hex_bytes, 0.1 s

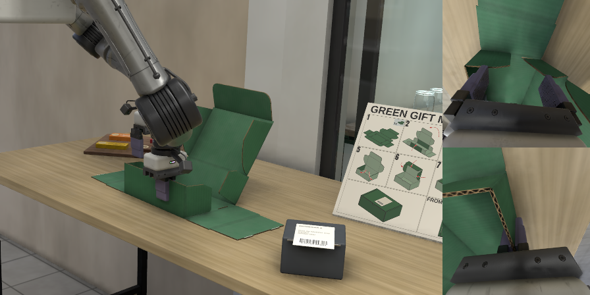R -114 491 1517, 0 100 1, -73 1 -68, 3. L -161 426 1699, 1 100 2, 73 -2 68, 94. Base. Camera 532, 1 24 97, 100 -4 0

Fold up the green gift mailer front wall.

800800800800800800FFF7FF8A77CC800800800000800800800
